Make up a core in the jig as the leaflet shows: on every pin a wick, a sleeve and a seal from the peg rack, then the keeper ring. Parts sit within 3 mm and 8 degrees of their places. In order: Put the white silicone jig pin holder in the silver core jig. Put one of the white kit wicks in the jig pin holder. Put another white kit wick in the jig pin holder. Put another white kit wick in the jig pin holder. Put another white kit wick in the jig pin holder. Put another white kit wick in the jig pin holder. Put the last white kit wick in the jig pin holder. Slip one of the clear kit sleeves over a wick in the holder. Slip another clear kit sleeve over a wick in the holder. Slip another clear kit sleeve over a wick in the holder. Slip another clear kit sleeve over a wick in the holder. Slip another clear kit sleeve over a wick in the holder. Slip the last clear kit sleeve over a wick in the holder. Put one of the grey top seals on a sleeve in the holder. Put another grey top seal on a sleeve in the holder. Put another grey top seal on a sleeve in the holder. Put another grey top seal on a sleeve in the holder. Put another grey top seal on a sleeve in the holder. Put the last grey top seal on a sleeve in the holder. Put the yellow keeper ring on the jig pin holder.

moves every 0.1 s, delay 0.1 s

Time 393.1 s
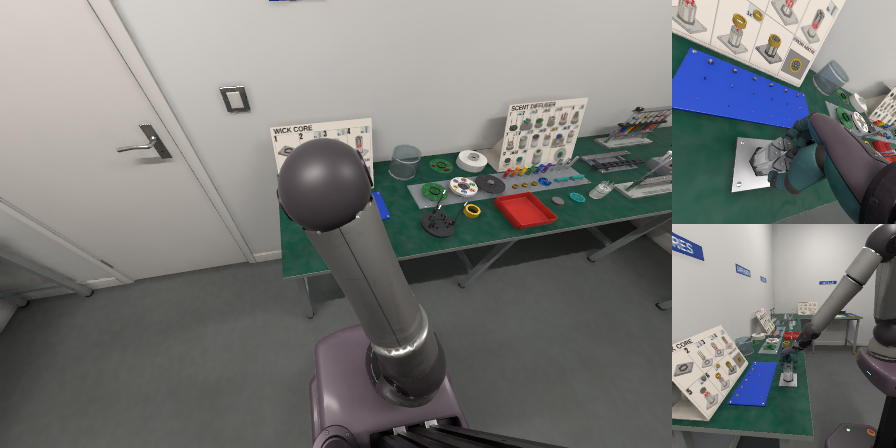C552 R518664372500600500529500596031t515515624i515578626m506544572r490541564l479539558e497542295 E491552

Rt500502500
Ri500497500
Ri500497500
hold
hold
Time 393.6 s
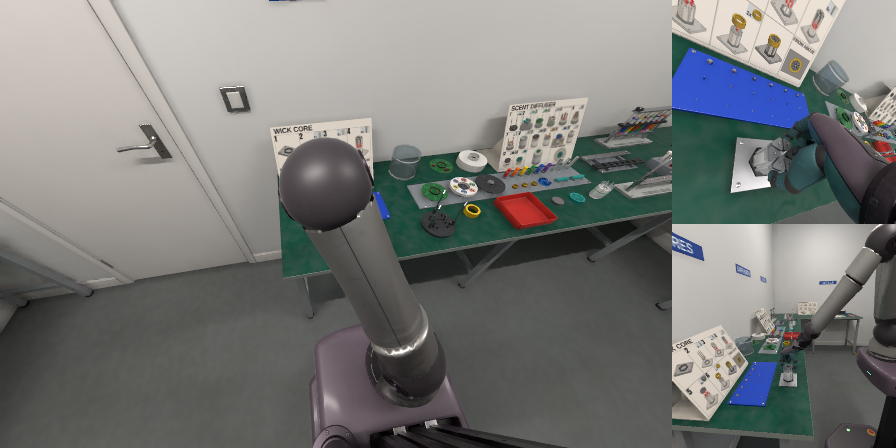C552 R518664372500600500529500596030t516515624i515576626m506544571r490540564l479539557e497542295 E491552

hold
hold
hold
hold
R500500499500501500500
R500500499500502500500
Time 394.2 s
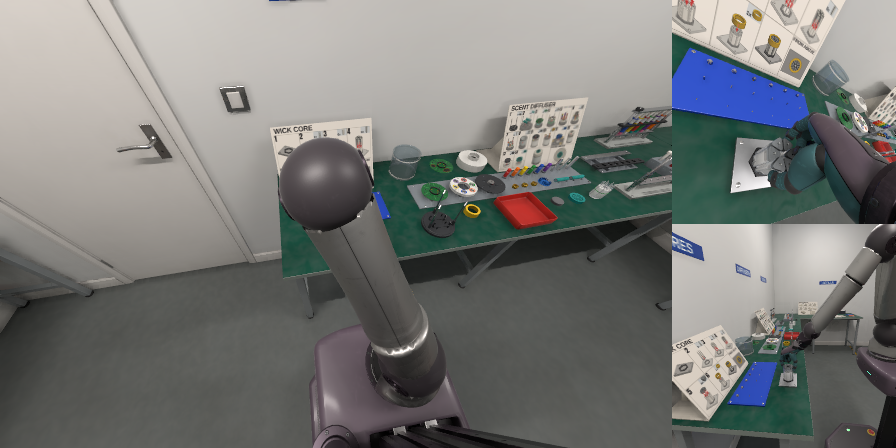C552 R518664372500600500529500596030t515515624i515576626m506544571r490540564l479539557e497542295 E491552

hold
R500499500500502500500
R500500499
R500500499500502500500
R500500499t500502500
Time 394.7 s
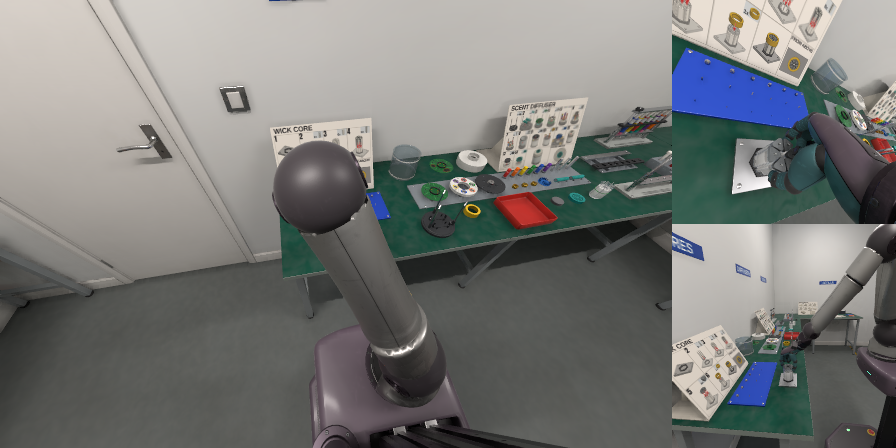C552 R518664372501600500532500595030t515515624i515576626m506544571r490540564l479539557e495542295 E491552

hold
hold
Rt500503500i500499500m500500503r500500502l500500502
Rt500504500
Rr500500502
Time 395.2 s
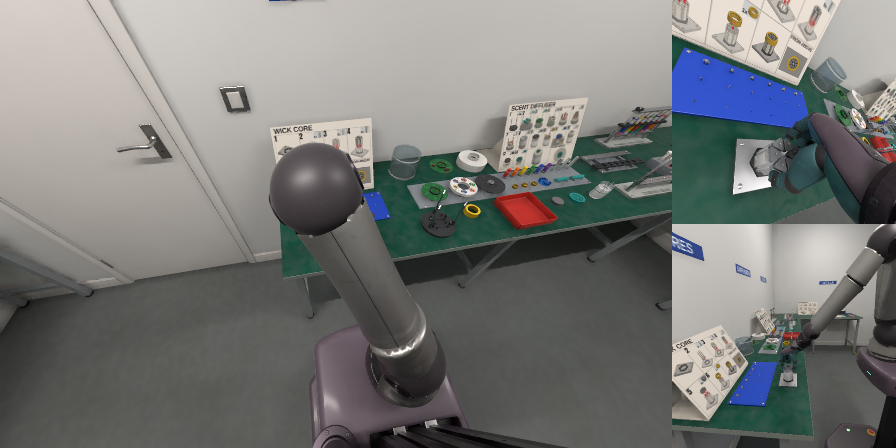C552 R518664372501600500533500594029t515516625i515577626m506544574r490540565l478539559e495543294 E491552

Rt501504500i501498499
Ri501497499
Rt501504499
hold
Rt501498500i500503500
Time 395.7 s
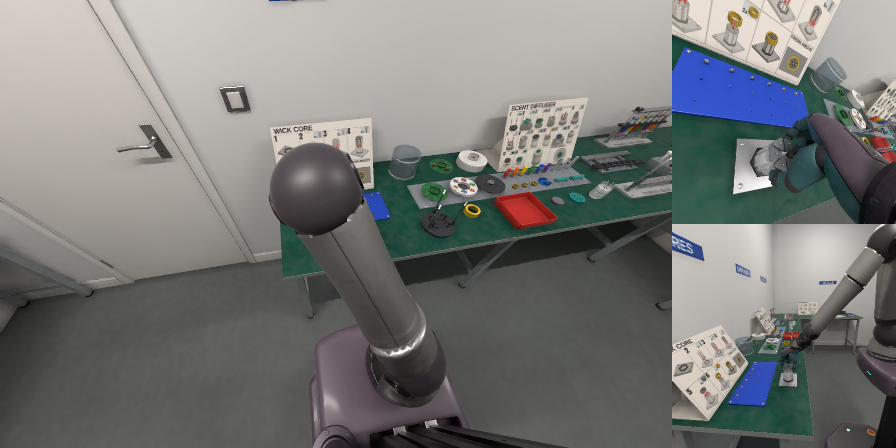C552 R518664372501600500533500594029t515517624i515577625m506544574r490540566l478539559e495543295 E491552

Rt501492500i500509500
Rt501490500i500510500
Rt500492500i500507500
Rt500497500i500502500
hold
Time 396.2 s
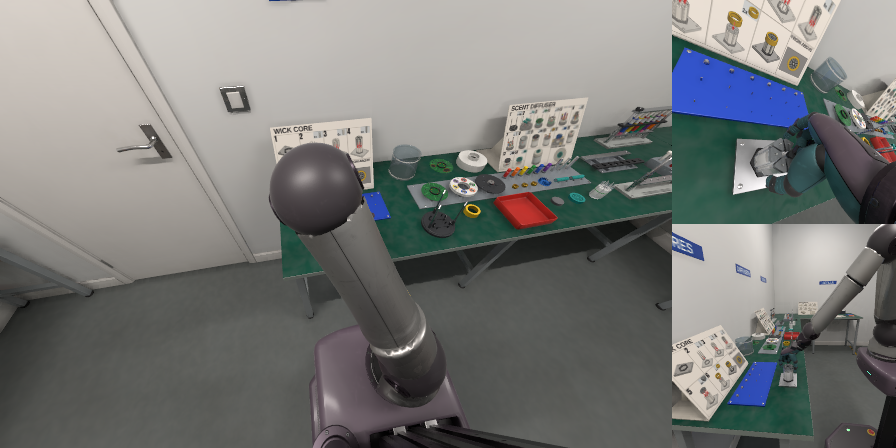C552 R518664372501600500533500594043t516507624i515587625m506544574r490540566l478539559e495543294 E491552

hold
R501500499500496501500
R501500499500492501500
R502499499500486500500
R501499499500481500500
R501499499500477500500
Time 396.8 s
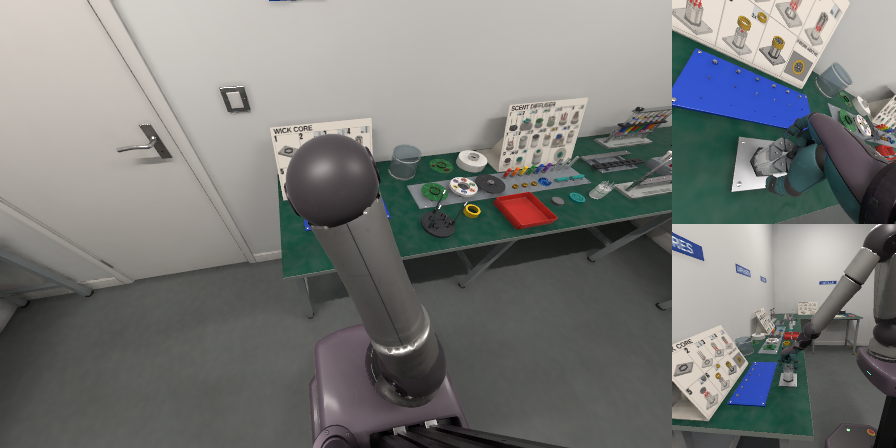C552 R518665372501600499521501598043t516507624i515587625m506544574r490540566l478539559e502540297 E491552

R501499499500476501500
R501498499500475501500
R501498499501475501500
R501498499501475501500
R501499498501475501500
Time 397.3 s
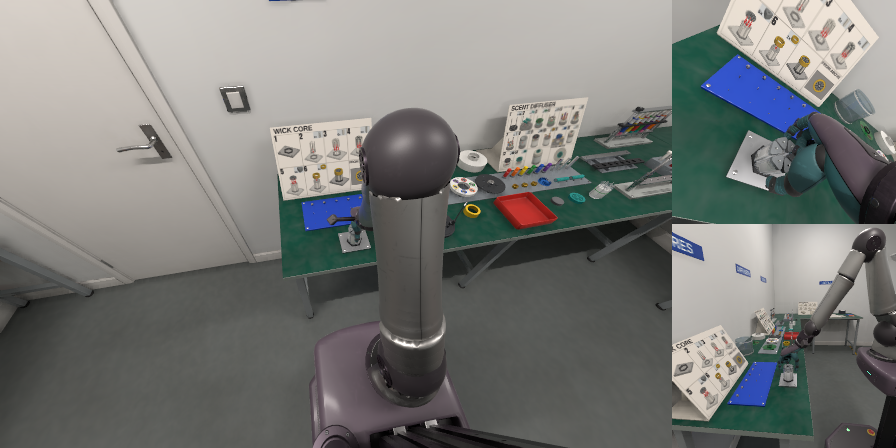C552 R518665372501600499487501599043t516507624i515587625m506544574r490540566l478539559e523537301 E491552

R501499499500474500500e559502507
R501499499500475500500e562505506
R501499499500477501500e564509505
R501498500501480501500
R501498501501481501500e544509503
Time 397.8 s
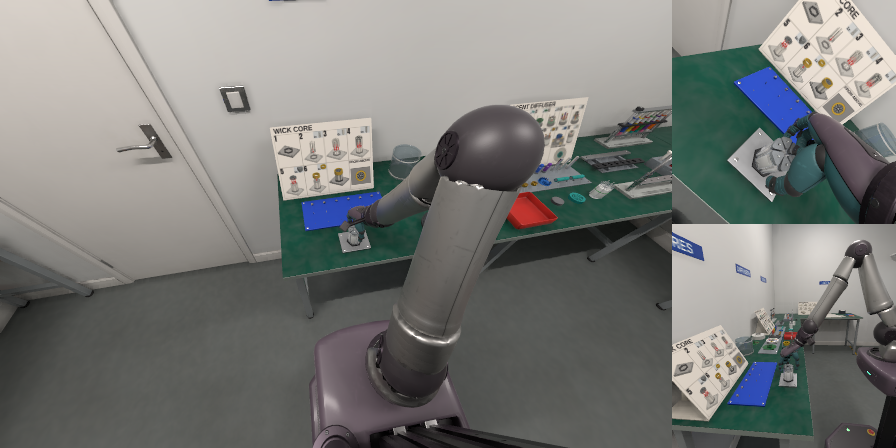C552 R518665372500600499456501590043t516507624i515587625m506544574r490540566l478539559e546538304 E491552

R501498500501480500500
R501499499500478500500
R501500498500479500500
R501500497499483500500
R501500498500491500500
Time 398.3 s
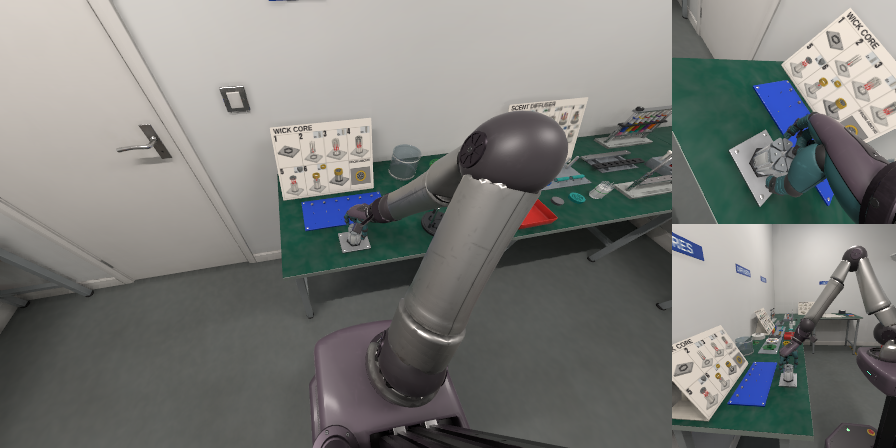C552 R518664372500600500433500575043t516507624i515587625m506544574r490540566l478539559e550540305 E491552

R501500498500498500500
hold
hold
hold
hold
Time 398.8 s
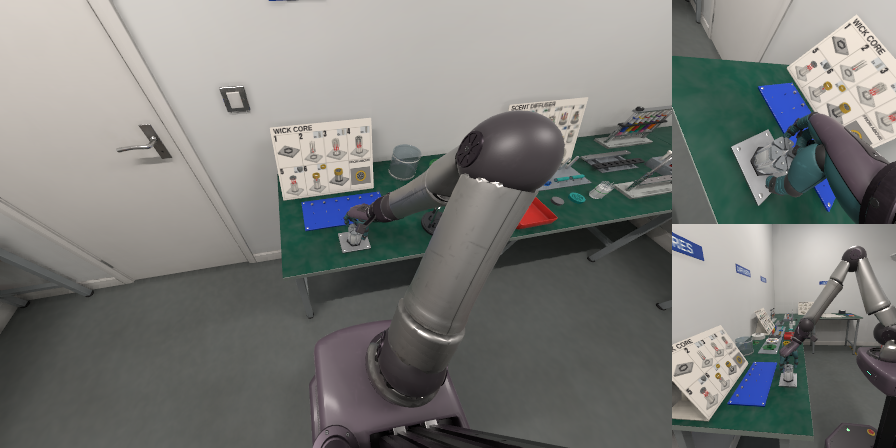C552 R518664372500600500432500573043t516507624i515587625m506544574r490540566l478539559e550540306 E491552

hold
hold
hold
hold
R499499499
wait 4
R500500500t500510500i500489500
Rt500503500i500497500m500500499r500500499
Rt500504500i500496500m500499500r500500501
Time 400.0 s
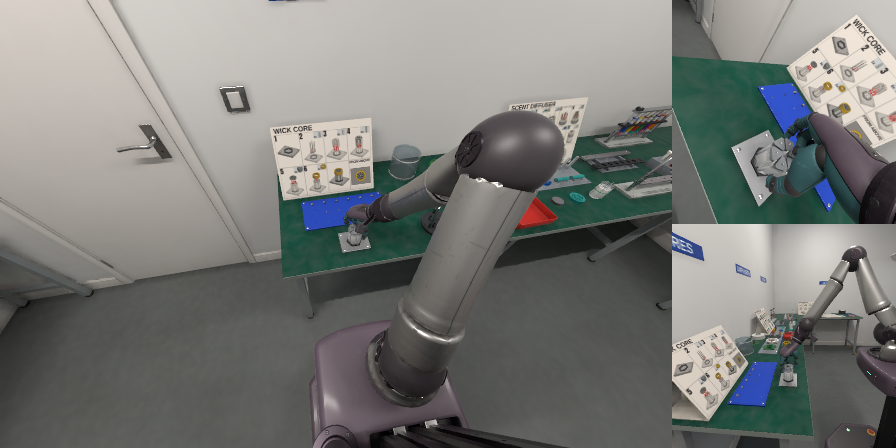C552 R517664372500600500432500573036t516512624i515581625m506544574r490540566l478539559e550540306 E491552

Rt500503500i500496500m500499500
Rm500500501r500500501
Rt500503500i500496500
Rt499500500m500501500r500500499
Rt500501500m500500498r500500498l501500499
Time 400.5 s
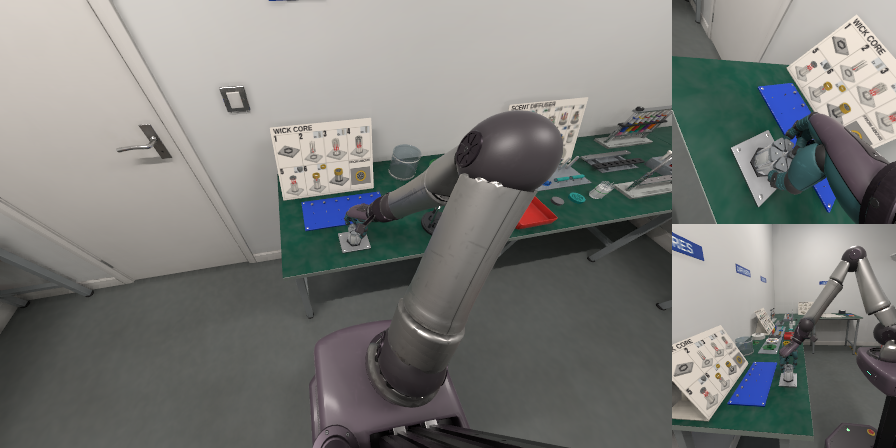C552 R517664372500600500432500573030t515515624i515577625m506543575r490540566l478539559e550540306 E491552

Ri500497500
Rt500502500m500500498r500500498l500500499
Rm500500498l500500499
R500499499500501500500
R500499499500502500500
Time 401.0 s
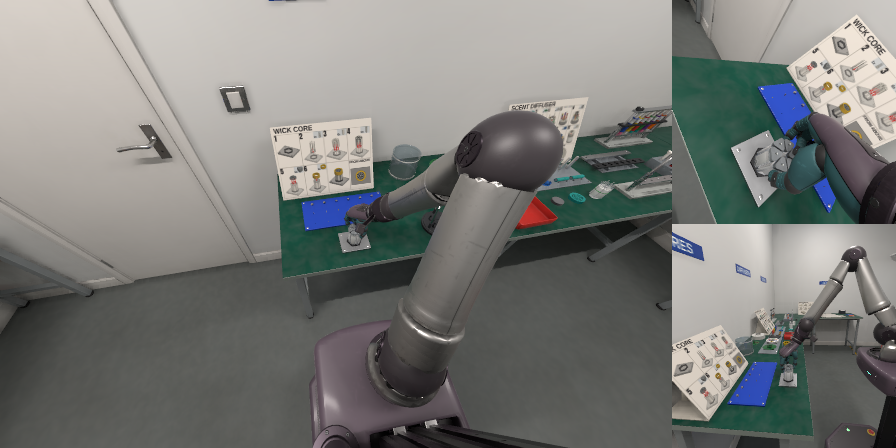C552 R517664372500600500432500573030t515515625i515577626m506544572r490540564l479539558e550540306 E491552

hold
R500499499500503500500
hold
R501499499500503500500
hold
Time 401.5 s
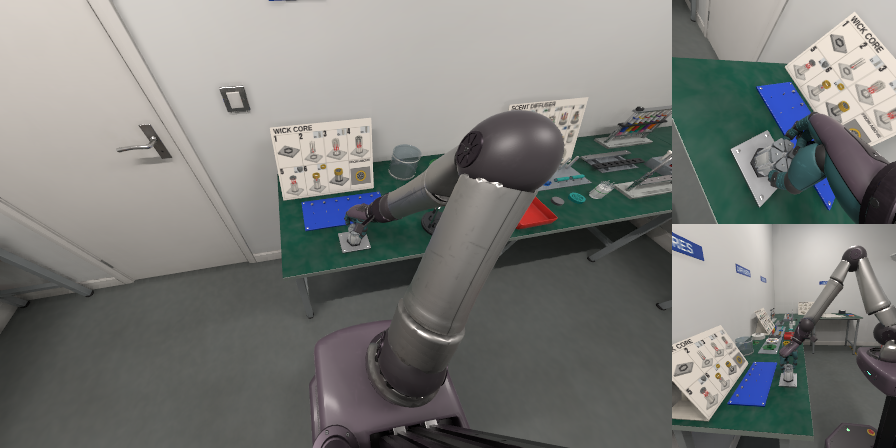C552 R517664372500600500434500575030t515515625i515577626m506544571r490540564l479539558e549540305 E491552

hold
hold
hold
hold
hold
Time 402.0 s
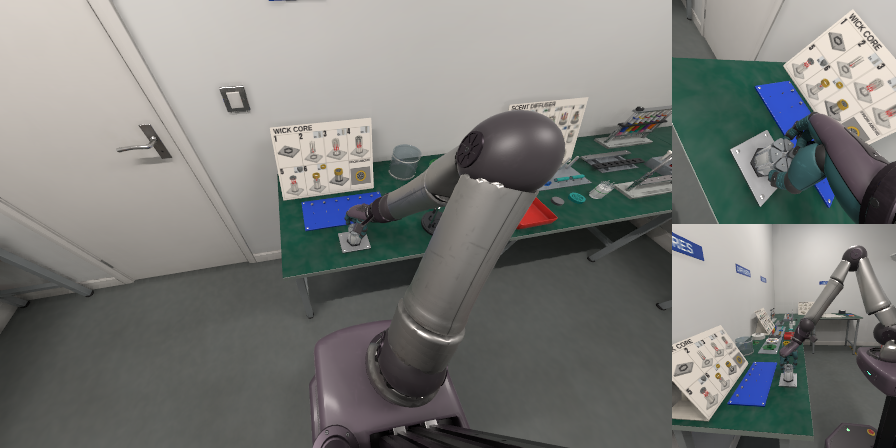C552 R517664372500600500436500576030t515516625i515577626m506544571r490540564l479539558e549540305 E491552

hold
Ri500498500
Rt500501500i500499500
Rt500499500i500501500
Rt500496500i500503500
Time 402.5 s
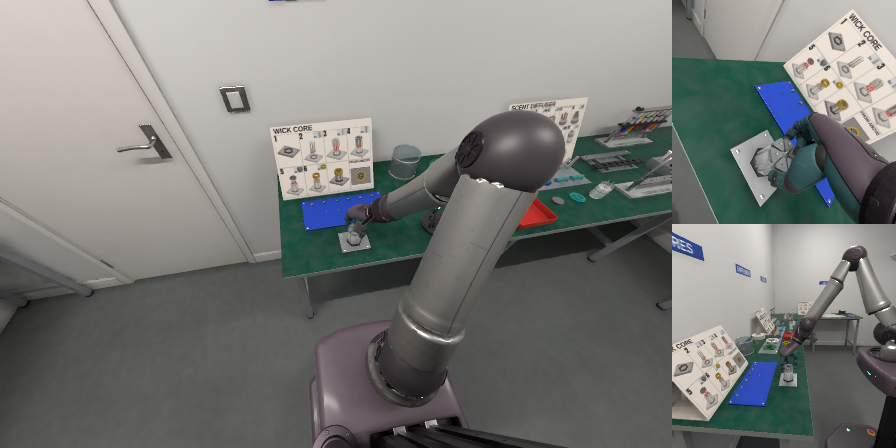C552 R517664372500600500436500576030t515516625i515577626m506544571r490540564l479539558e549540305 E491552

Rt500494500i500505500
Rt500487500i500514500m500500501r500500501l500500501
Rm500500502r500500502
Rl500500502
Rm500500502
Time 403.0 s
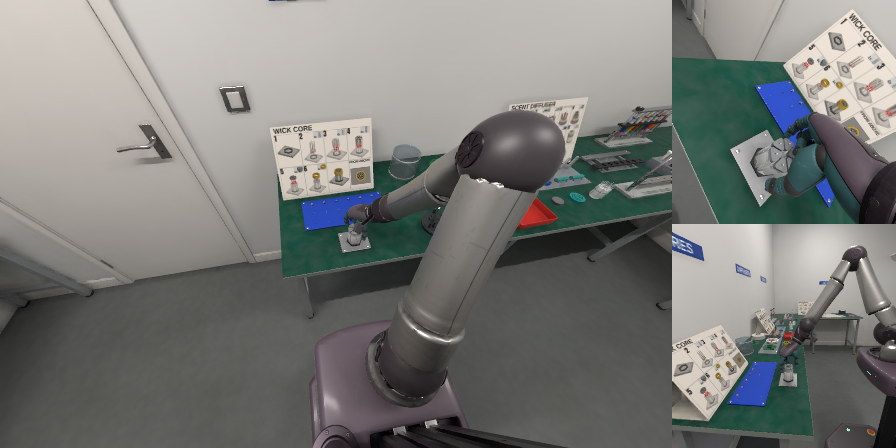C552 R517664372500600500436500576051t515502625i515592626m506543573r490540566l479539559e549540305 E491552

hold
R500498499
R500493499
R500486500
R501478499
R502472499
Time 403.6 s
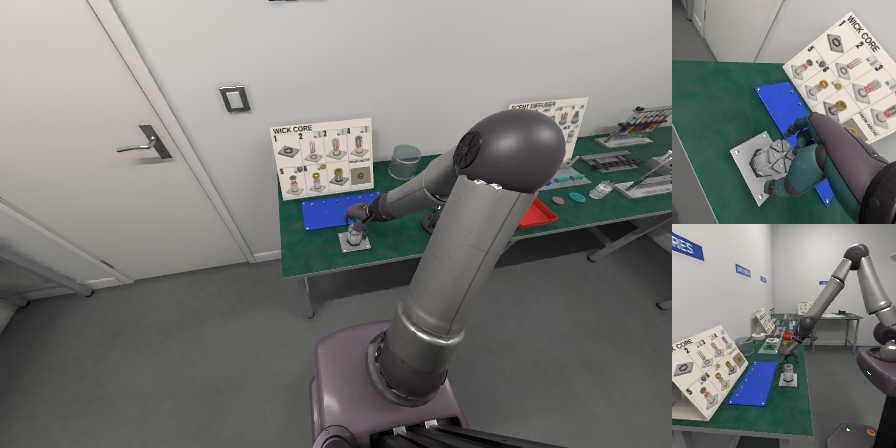C552 R517661372500600500436500576051t515501625i515592626m506543574r490540566l479539560e547538302 E491552

R504468499500502500500
R506467501500505500500
R506471503500506500500
R506478504500505500500
R504485503
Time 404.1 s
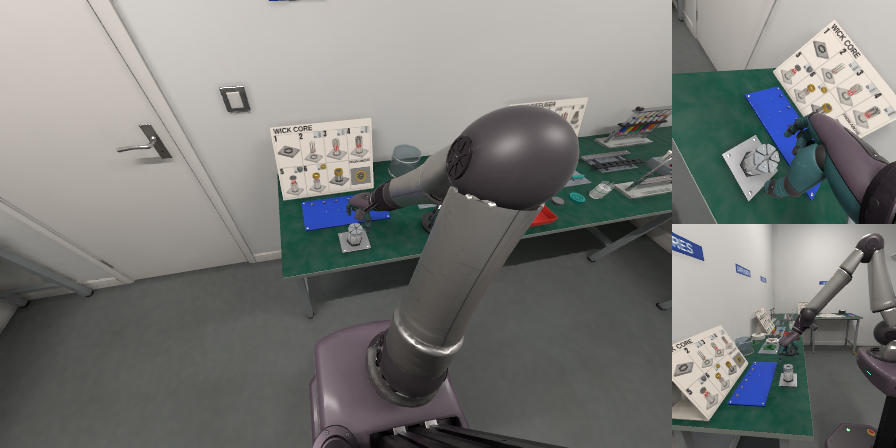C552 R519650373500600500439500580051t515501625i515592626m506543574r490540566l479539560e540533293 E491552

R503490503500502500500
R502493501
hold
hold
hold
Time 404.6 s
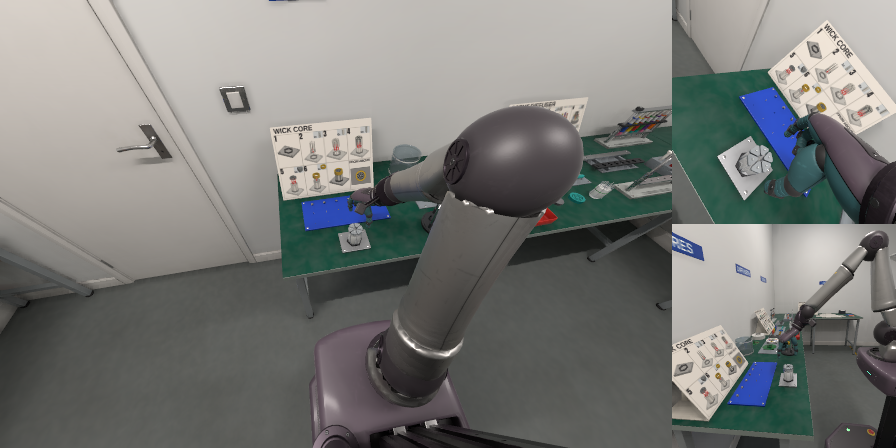C552 R520647374500600500441500581051t515501625i515592626m506543574r490540566l479539560e539532292 E491552

hold
Rm500500501
Rt500497500i502504500m499501512
Rt500492500i505509500m498514535
Rt500488499i506512499m499537546
Rt500490498i507509498m501557536
Ri504504499m502542517
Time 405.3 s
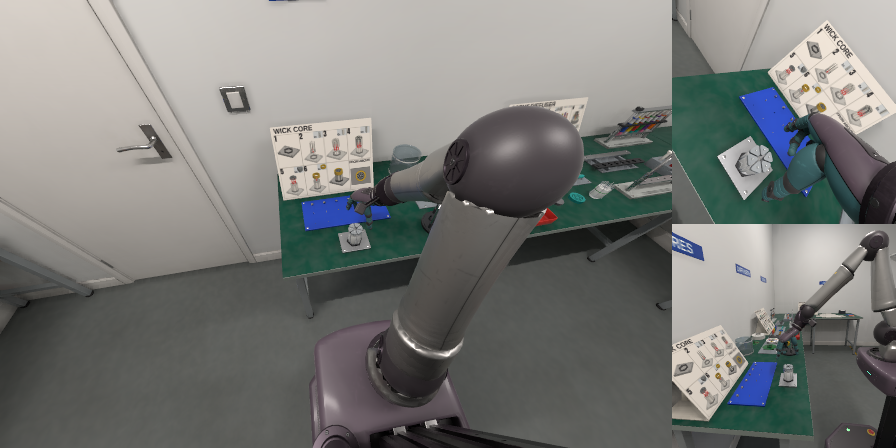C552 R520647374500600500441500581086t515490624i522603625m505578623r490540566l479539560e539532292 E491552

Rm502527501
Rt500499500m500512499
Rm500507499
hold
hold
R509494501500502500500t500508501i500492501m500492500
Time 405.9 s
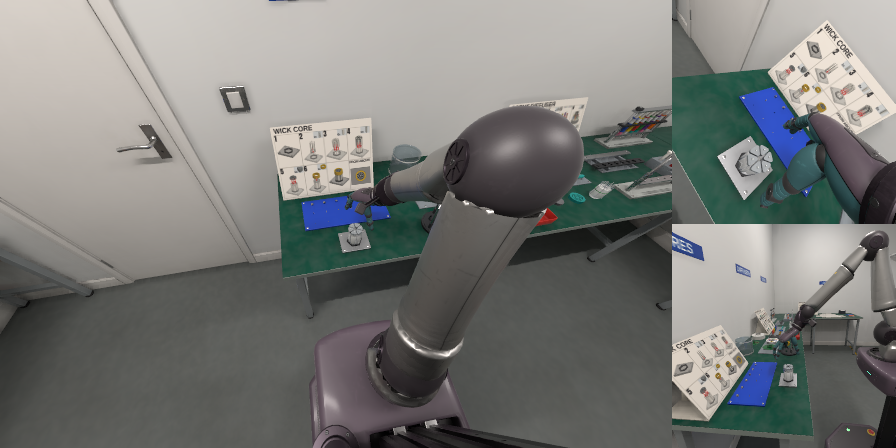C552 R520647374500600500441500581096t515488623i523606624m506606625r490540566l479539560e539532292 E491552

R520489504500504500500t500512501i500488501m500488500
R533481508500506500500t500508501i500489500m500488500
R544477511500507500500t500506500i500496500m500495500
R550476513500508500500t500504500e507499495
R554479513500508500500t500504500r500500499l500500499
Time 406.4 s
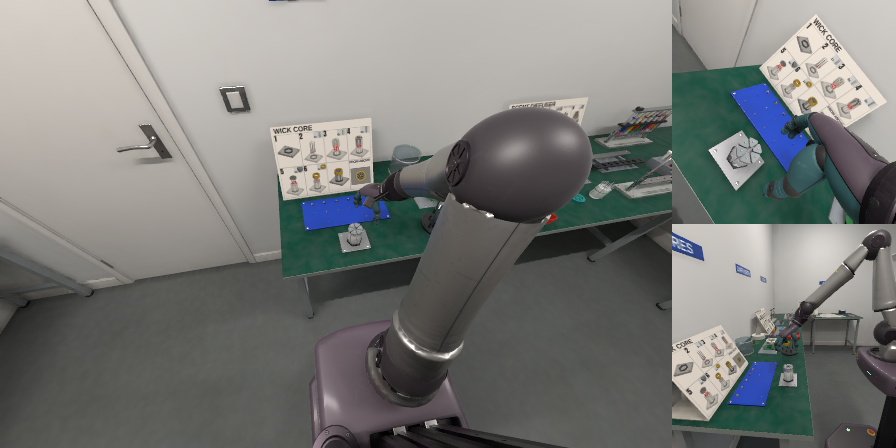C552 R530641377500600500446500584079t515499624i523593625m506594625r490540566l479539560e539532289 E491552

R558483513500508500500i500498500m500498500r499500500
R561486513500508500500t499500500i500499500m500499500l500499500
R563488515500508500500t500499500m500499500r500500501l500500501
R563489517500508500500
R564492518500508500500
